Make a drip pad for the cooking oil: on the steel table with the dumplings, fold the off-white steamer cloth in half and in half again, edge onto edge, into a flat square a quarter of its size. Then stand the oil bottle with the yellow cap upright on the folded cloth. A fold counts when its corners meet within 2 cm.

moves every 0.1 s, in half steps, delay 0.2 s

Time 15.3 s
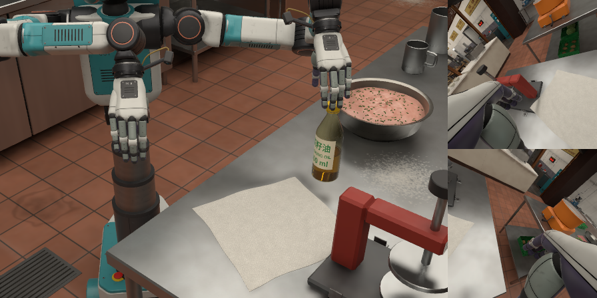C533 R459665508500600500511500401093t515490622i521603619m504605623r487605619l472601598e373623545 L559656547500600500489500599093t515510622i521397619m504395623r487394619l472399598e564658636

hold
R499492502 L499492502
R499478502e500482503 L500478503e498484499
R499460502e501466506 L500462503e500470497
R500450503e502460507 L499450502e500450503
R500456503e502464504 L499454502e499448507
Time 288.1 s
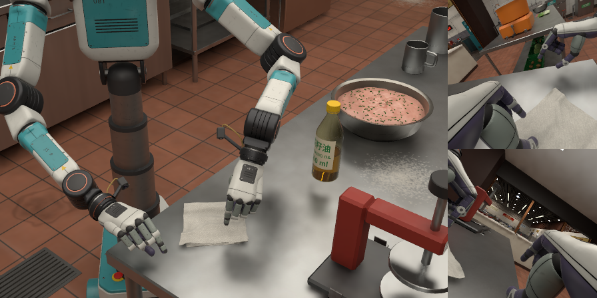C533 R467715479557576468551437441027t515516622i515579623m507537587r492532578l482532570e375671565 L505715508474597505512499599018t515482622i515434623m506464587r491468578l482467570e543661609

R517500504519502508500 L483502504498500506500t500494500
R517500504519502508500 L483502504499500507500t500494500i499497501
R516500503519500508500 L483502504501500506500t500494500
R517498504519500508500 L483504504501500506500t500494500
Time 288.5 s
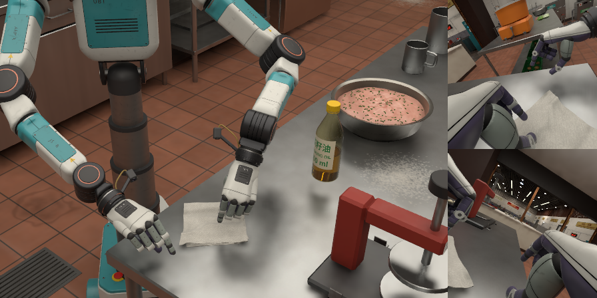C533 R471716481552583479554449433027t515516622i515579623m507537587r492532578l482532570e376659556 L502716509470595504513500599009t515476622i517441622m506464587r491468578l482467570e542662610

R517498504519500508500 L485504506501500506500t500494500i500502500
R517500504519502508500 L485502506501500506500t500494499i501504499
R516502506516502508500 L486504504t500494499i501505499
R512504505512500507500 L489508504500502503500t500495500
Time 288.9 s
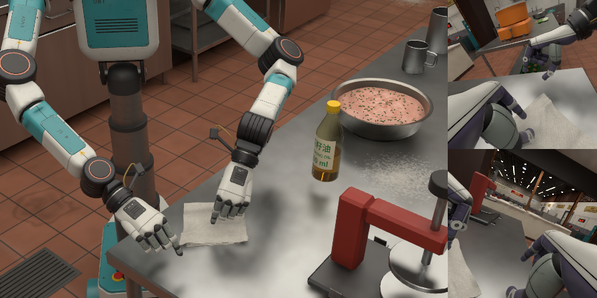C533 R475716482547588491556463426027t515516622i515579623m507537587r492532578l482532570e383646550 L498717510466594504513500599004t515469622i516437622m506464587r491468578l482467570e541664610

R509506505507500504500 L492512504500502503500i499496501
R507508504504500501500 L495516503500500503500t500497500
R505512504 L496520502t500496500i500497501
R503514505502500501500 L499520502t500495500i501503500
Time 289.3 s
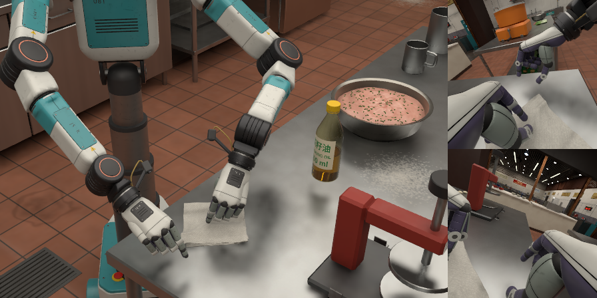C533 R478717483543590499557473422027t515516622i515579623m507537587r492532578l482532570e391640548 L495718511464593505513500599000t515463622i516441622m506464587r491468578l482467570e541665610

R503514505 L500518500i501504499
R503512505 L500514500t499495500i500505499
R502508504 L500510500t499494499
R499504502 L500506500i500501500
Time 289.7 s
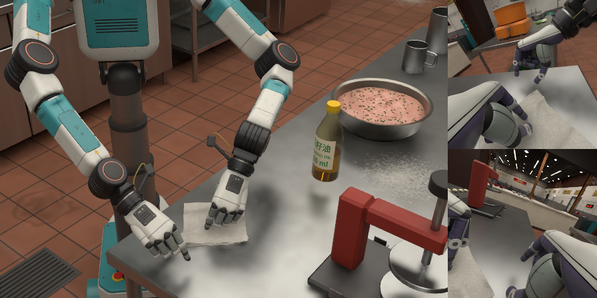C533 R479720484542591501557474422027t515516622i515579623m507537587r492532578l482532570e394641549 L495723511463593505513500599000t516460623i517440622m506463587r491468578l482467570e539667610

Lt499494499i500503499
R500500500 Lt499494499i501504499
Lt499494499
Li500501500
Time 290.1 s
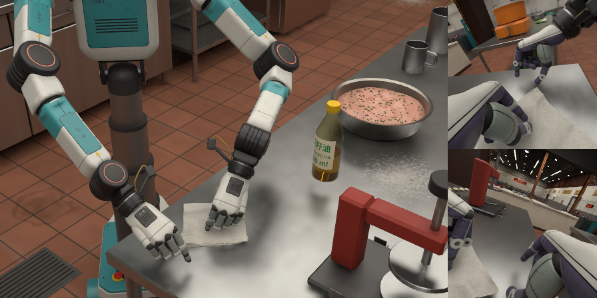C533 R479722484542591501557474422027t515516622i515579623m507537587r492532578l482532570e394643550 L495724511463593505513500599000t516458623i517444621m506462588r491468578l482467570e539667610

Li500501500
R500498503 Li500503499
R503498505
R505498507 Li500504499
R508500509 Li500502499
R507500511
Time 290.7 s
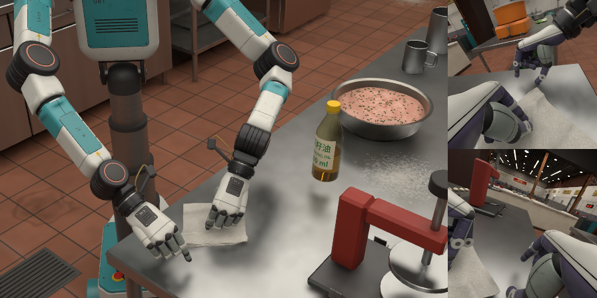C533 R479722485542591501557474422027t515516622i515579623m507537587r492532578l482532570e394642550 L495724511463593505513500599000t517458624i517446621m506462588r491468578l482467570e539667610

R507500511 Lt498496498i500502499
R505498509 Lt498497498i500499500
R507498511 Li498491502
R505500509 Lt498498499
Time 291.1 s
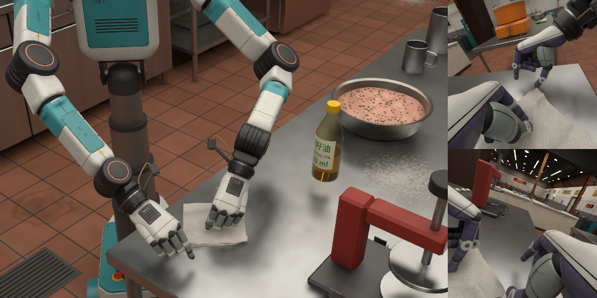C533 R481722487542591501557474422027t515516622i515579623m507537587r492532578l482532570e394642550 L495724511463593505513500599000t517458624i517446620m506462588r491468578l482467570e539667610

R505500509 Lt498499499
R506500508 Li500498500
R505500507
Lt498500499
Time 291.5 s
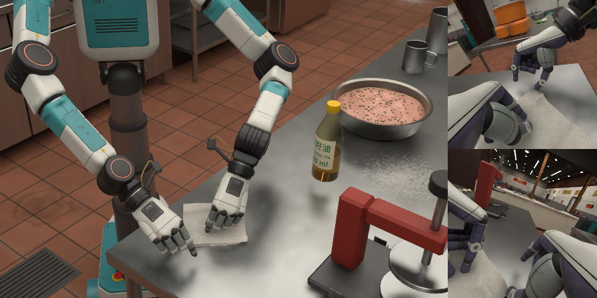C533 R482722489542591501557474422027t515516622i515579623m507537587r492532578l482532570e393642550 L495724511463593505513500599000t517458623i516437622m506462588r491468578l482467570e539667610

R500498500 Lt498500500i499498501
R500498500 Lt498501500i499497501
Li499498500
Li500502500
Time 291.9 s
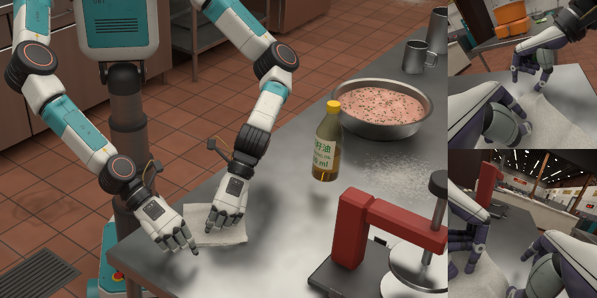C533 R483722490542591501557474422027t515516622i515579623m507537587r492532578l482532570e393642550 L495724511463593505513500599000t517458622i515436622m506463587r491468578l482467570e539667610

hold
R498498499 Li500501500
R497496497 Lt498501500i500502500
R497494495 Li500504499
R495492493 Li501505499
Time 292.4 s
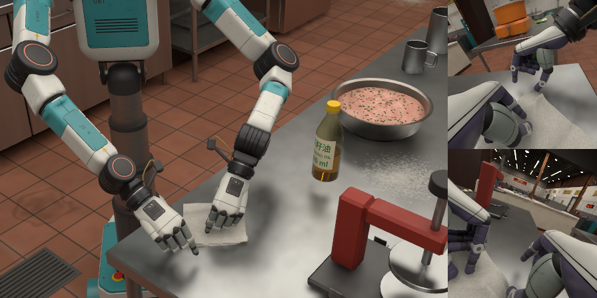C533 R483722490542591501557474422027t515516622i515579623m507537587r492532578l482532570e393642550 L495724511463593505513500599000t517459622i516436622m506463587r491468578l482467570e539667610

R492488491
R489486485 Lt498502500i499497500
R487484481 Li499496501
R484484479497500500500 Li499496501
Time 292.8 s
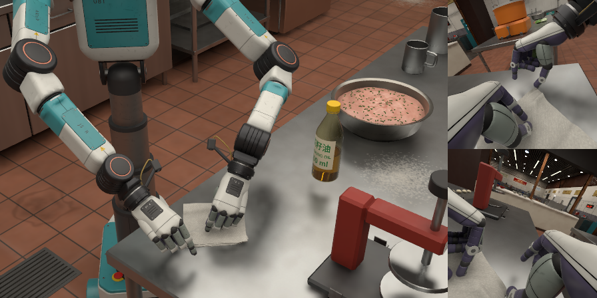C533 R481720488542591501557474422027t515516622i515579623m507537587r492532578l482532570e393641549 L495724511463593505513500599000t517459622i516441622m506463587r491468578l482467570e539667610

R481486479494500498500 Li500497501
R478486482491498495500 Li500501500
R475492487482498493500 Li501504499
R475494492476498491500
